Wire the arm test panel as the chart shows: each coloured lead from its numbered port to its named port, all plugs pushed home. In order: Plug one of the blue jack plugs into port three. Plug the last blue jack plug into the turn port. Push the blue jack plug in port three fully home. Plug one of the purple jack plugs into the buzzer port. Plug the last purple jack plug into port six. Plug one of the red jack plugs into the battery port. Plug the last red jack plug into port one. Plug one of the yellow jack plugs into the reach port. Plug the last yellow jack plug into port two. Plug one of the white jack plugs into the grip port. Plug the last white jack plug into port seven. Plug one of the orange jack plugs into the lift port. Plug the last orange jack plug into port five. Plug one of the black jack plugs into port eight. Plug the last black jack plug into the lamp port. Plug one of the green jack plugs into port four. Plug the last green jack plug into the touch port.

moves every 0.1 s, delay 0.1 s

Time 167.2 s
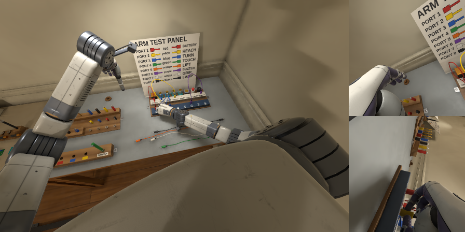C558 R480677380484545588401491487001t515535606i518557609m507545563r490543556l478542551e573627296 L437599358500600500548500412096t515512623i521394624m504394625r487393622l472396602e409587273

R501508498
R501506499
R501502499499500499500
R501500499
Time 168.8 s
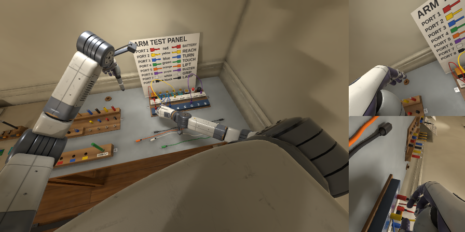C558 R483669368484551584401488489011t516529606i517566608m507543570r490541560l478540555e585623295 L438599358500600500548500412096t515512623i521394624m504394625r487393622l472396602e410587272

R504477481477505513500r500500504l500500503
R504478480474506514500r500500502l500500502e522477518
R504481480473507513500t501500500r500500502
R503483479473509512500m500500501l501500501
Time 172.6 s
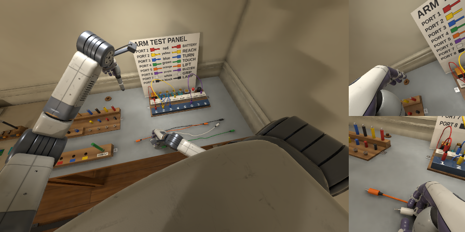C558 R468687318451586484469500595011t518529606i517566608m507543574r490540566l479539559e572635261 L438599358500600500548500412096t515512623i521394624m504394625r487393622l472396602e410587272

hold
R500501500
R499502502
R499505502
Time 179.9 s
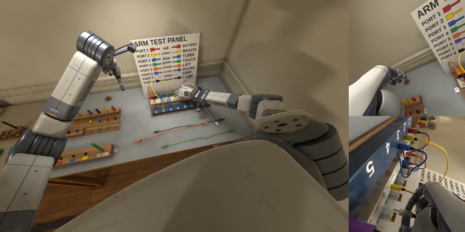C558 R513669409485547587401491487002t518534606i519557607m507545562r490543556l478541551e589600321 L438599358500600500548500412096t515512623i521394624m504394625r487393622l472396602e410587272

R500510500
R500507500
R500506500
R500505499
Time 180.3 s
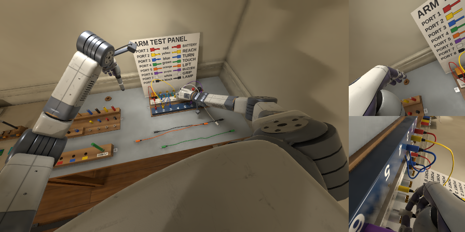C558 R513672409485547587401491488002t518534606i519557607m507545562r490543556l478541551e587602321 L438599358500600500548500412096t515512623i521394624m504394625r487393622l472396602e410587272

R501504499
R502504499
R501504498
hold
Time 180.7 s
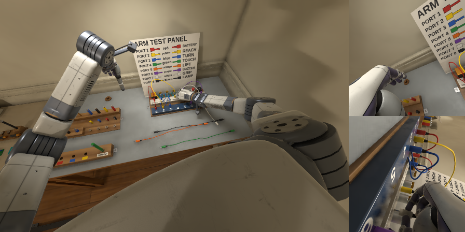C558 R514674409485547587401491488002t518534606i519557607m507545562r490543556l478541551e587602321 L438599358500600500548500412096t515512623i521394624m504394625r487393622l472396602e410587272

hold
R501502499
hold
hold
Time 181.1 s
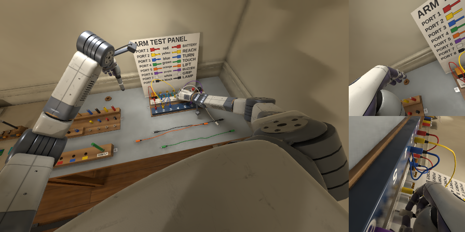C558 R514674409485547587401491488002t517535606i518557607m507545562r490543556l478541551e587602321 L438599358500600500548500412096t515512623i521394624m504394625r487393622l472396602e410587272

hold
R501502500
Rt501512494i502489494m500500502r500500501
R500504500t503519489i504482489
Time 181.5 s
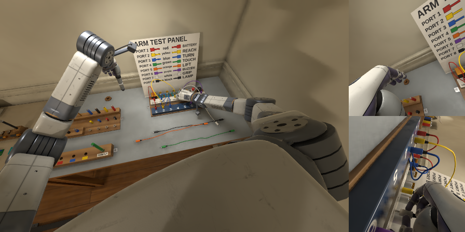C558 R514674409485547587401491488001t517535606i518557607m507545562r490543556l478541551e587602321 L438599358500600500548500412096t515512623i521394624m504394625r487393622l472396602e410587273

R500505500t504522486i505479486m500500501
R500507500i505479485
R500508500t503523485i505479484m500500499r500500499
R500510499
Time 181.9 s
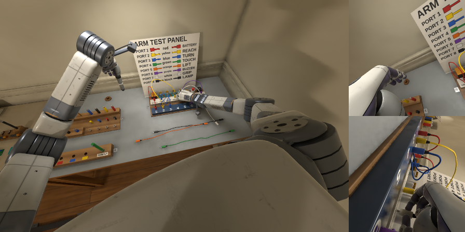C558 R514675409485546587401491488001t517535606i518557608m507545564r490543557l478541551e586603321 L438599358500600500548500412096t515512623i521394624m504394625r487393622l472396602e410587273

R500512499
R501513499
R501513499
R500511499
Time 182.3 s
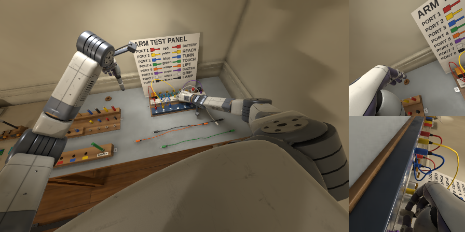C558 R514677409485546587401491488000t516536606i518557608m507545563r490543556l478541551e584604322 L438599358500600500548500412096t515512623i521394624m504394625r487393622l472396602e410587273

hold
R500509499
R500506499
R501502499
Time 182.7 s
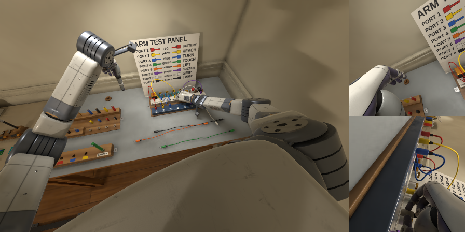C558 R514677410485546587401491488000t515536606i518557608m507545563r490543556l478541551e584604322 L438599358500600500548500412096t515512623i521394624m504394625r487393622l472396602e409587273

R501499499
hold
R500499499
Rt505521487i505479485m500501499l500501499
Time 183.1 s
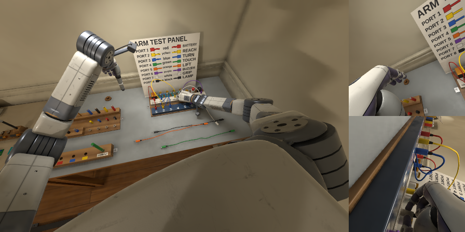C558 R514677408485547587401492488000t516536606i518557609m507545563r490543556l478541551e585603321 L438599358500600500548500412096t515512623i521394624m504394625r487393622l472396602e410587272

Rt505522486
Rt505523485i505478483
hold
hold
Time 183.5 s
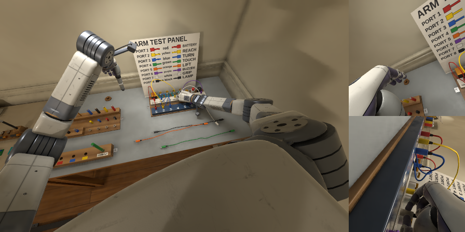C558 R514677409485547587401492488000t516536606i518557609m507545562r490543556l478542550e585603321 L438599358500600500548500412096t515512623i521394624m504394625r487393622l472396602e410587272

hold
R502499495t504521486i504479484m500499501r500500501l501499501
R503498489t503512493i502489492m500499505r500499502l501498502
R504494482t502499498i500502497m500497508r500498506l500499505
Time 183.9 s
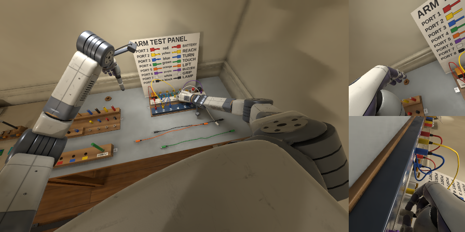C558 R514677408485547587401491488000t516536607i519557609m507545563r490543556l478542551e587604319 L438599358500600500548500412096t515512623i521394624m504394625r487393622l472396602e410587272

R505488475t501492501i499508498m499499507r500497507l501498505
R506479471t500490502i499508499m499501505r500499507l501499506
R506473473499500500500t500490502m500501504
R507470473495501497500m500500502r500500502l500500502
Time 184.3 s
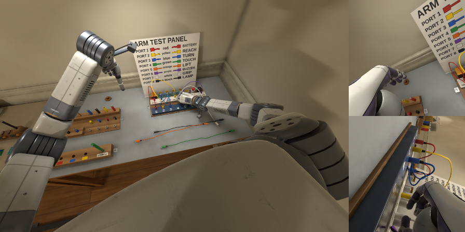C558 R516671399485547587401491488011t518529607i518565608m506544571r490540564l479539558e597604312 L438599358500600500548500412096t515512623i521394624m504394625r487393622l472396602e409587273

R508469472490501493500t500497499m500500502r500500501l500500501
R513471471483501489500
R521475471478502487500m500500501e521486488
R529482473474504487500t500502500i500499500
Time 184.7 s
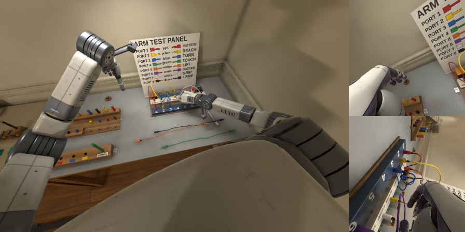C558 R521660387493562578401501490015t518525607i517566608m506544574r490540566l479539559e607602302 L438599358500600500548500412096t515512623i521394624m504394625r487393622l472396602e410587272

R534490476472505488500t500503500
R539496481470505489500
R541501484469505491500
R542506486469504494500
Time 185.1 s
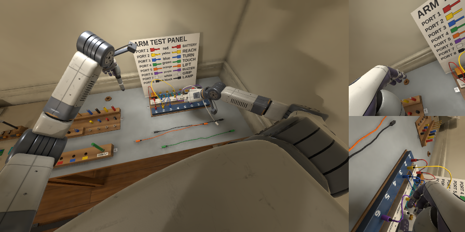C558 R535657377509586550401515492012t518528607i517566608m506544574r490540566l479539559e614589306 L438599358500600500548500412096t515512623i521394624m504394625r487393622l472396602e410587272

R542509487469504496500
R542513488468503498500
R541516490468502500500
R540521491468501502500
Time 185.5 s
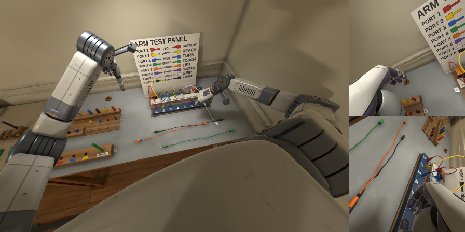C558 R552662370516598510402517489012t518528606i517566608m506544574r490540566l479539559e613587309 L438599358500600500548500412096t515512623i521394624m504394625r487393622l472396602e410587273

R538523492469500504500
R535524492472499504500
R529522493476498504500
R522520495481498504500
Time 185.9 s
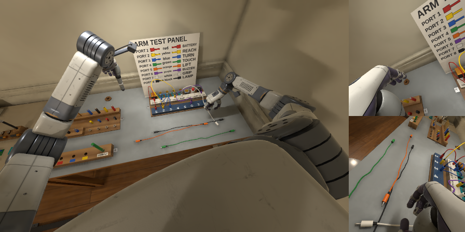C558 R567670365511595471402507483012t518528606i517566608m506544574r490540566l479539559e601596316 L438599358500600500548500412096t515512623i521394624m504394625r487393622l472396602e409587272

R515515497486498503500
R508508498
R503503499497499499500
hold
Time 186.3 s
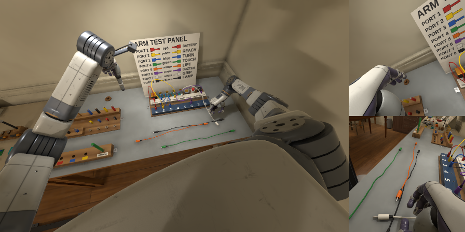C558 R572674363508589456402500481012t518528606i517566608m506544574r490540566l479539559e592598321 L438599358500600500548500412096t515512623i521394624m504394625r487393622l472396602e410587272

hold
hold
R501504495498499500500
R502507488496499500500
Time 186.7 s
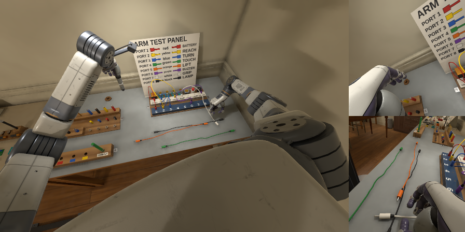C558 R572674363509589456402500480012t518528606i517566608m506544574r490540566l479539559e591598321 L438599358500600500548500412096t515512623i521394624m504394625r487393622l472396602e410587272

R503513479495498499500
R505517474496499499500
R504521476497499499500
R504522482
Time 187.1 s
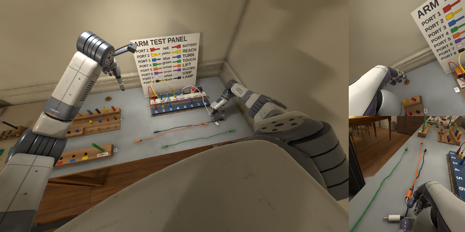C558 R574680355511586451402500478012t518528606i517566608m506544574r490540566l479539559e593602317 L438599358500600500548500412096t515512623i521394624m504394625r487393622l472396602e410587272

R501520490
R501516496
R497509499
R495504498
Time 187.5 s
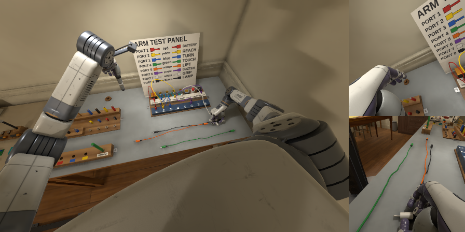C558 R574687351512586450402500478012t518528606i517566608m506544574r490540566l479539559e590604317 L438599358500600500548500412096t515512623i521394624m504394625r487393622l472396602e410587272

R494500496
R493500495
R493500496
R494500498
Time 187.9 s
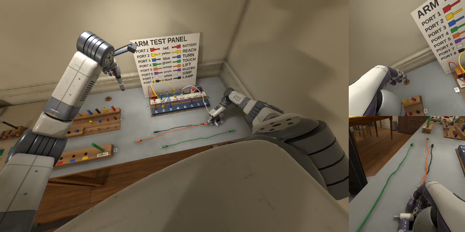C558 R572688349512586450403500478012t518528606i517566608m506544574r490540566l479539559e591605315 L438599358500600500548500412096t515512623i521394624m504394625r487393622l472396602e409587272

R498500500
R501501501
R502503501
R501505500
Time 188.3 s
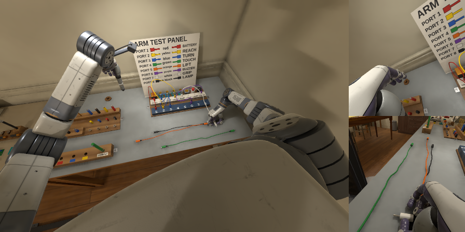C558 R571688349512586450402500478012t518528606i517566608m506544574r490540566l479539559e591605315 L438599358500600500548500412096t515512623i521394624m504394625r487393622l472396602e410587272

R500504500
hold
hold
hold
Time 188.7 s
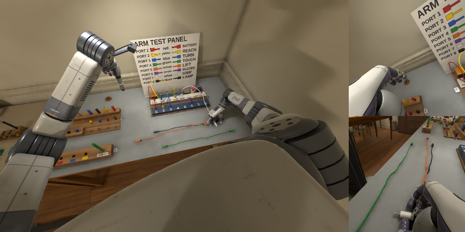C558 R571689349512586450402500478012t518528606i517565608m506544574r490540566l479539559e590605316 L438599358500600500548500412096t515512623i521394624m504394625r487393622l472396602e410587273

Rt500504500i501495500
hold
Ri501495500
Rt499498500i500495500
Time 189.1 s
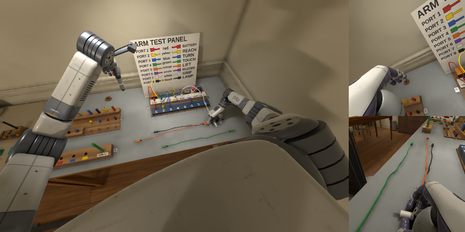C558 R571689349512586450402500478007t518530607i518561608m506544574r490540566l479539559e590605316 L438599358500600500548500412096t515512623i521394624m504394625r487393622l472396602e410587272

Ri500495500
Ri500495500
Ri501495500
Ri501495500
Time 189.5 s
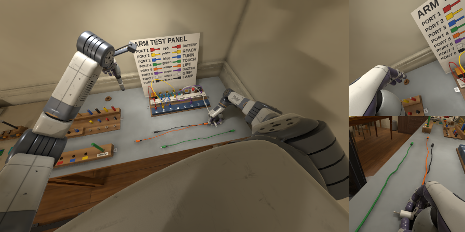C558 R571689349512586450402500478006t518529606i519556608m506544574r490540566l479539559e590605316 L438599358500600500548500412096t515512623i521394624m504394625r487393622l472396602e410587272

Rt500501500i500499500
Rt500504499i500498498m500500499r500500499
Rt501507498i501495497m500500497r500500497l500500497
Rt500507497i501494496
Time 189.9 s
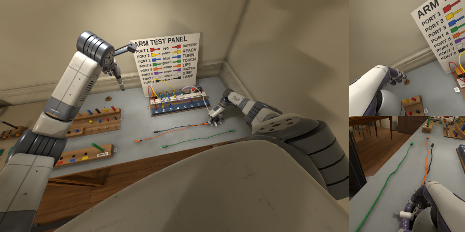C558 R571689349512586450402500478004t518530606i519554608m506544574r490540566l479539559e590605316 L438599358500600500548500412096t515512623i521394624m504394625r487393622l472396602e410587272

Rt500506497i501493496m500500497r500500497
Rt500506497i501492496m500500497r500500497l501501498
Rm500500497l501501498
Rm500500497r500500497l501501498
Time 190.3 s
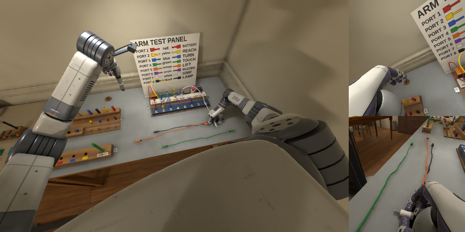C558 R571689349512586450402500478002t519533607i519555608m506544569r490540561l479540555e590605316 L438599358500600500548500412096t515512623i521394624m504394625r487393622l472396602e410587272

Rm500500497l500500498
Rm500500497r500501497l500500498
R499500500
R499495500m500500497l500501498
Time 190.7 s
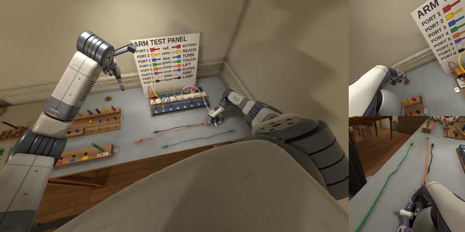C558 R571689349512586450402500478002t519533607i519555608m506544565r491541558l479540553e590605316 L438599358500600500548500412096t515512623i521394624m504394625r487393622l472396602e410587272

R499489501501500501500m500501498r499501498
R499481502505500504500t499503498i501493497
R498475503511500508500t499501498i501495498m500501500r499501500
R497468504517500512500i501494497m500500502r500501501l500500501
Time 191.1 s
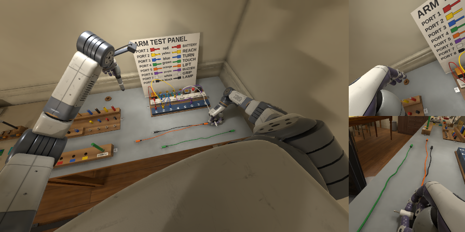C558 R571685350510587452403499478002t518533607i519555609m506545563r490542556l479541551e595604314 L438599358500600500548500412096t515512623i521394624m504394625r487393622l472396602e410587272

R494462507523501515500t500503498e548471472
R489456512527503516500t500504498i501493497m500500501e546465473
R484453516528504515500t500504497i501493496m500500499
R480452521528505514500t500505497i502492496r500500499l500500499
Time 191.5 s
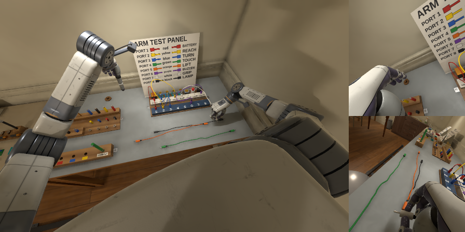C558 R566669355490598484404486477002t518533607i519555609m507545565r490543557l478541552e616590302 L437599358500600500548500412096t515512623i521394624m504394625r487393622l472396602e409587272

R478454524529506512500i502491495
R476459528529507510500m500500499
R475466532530508508500r500501499
R474480538530508506500t500505496e498515489
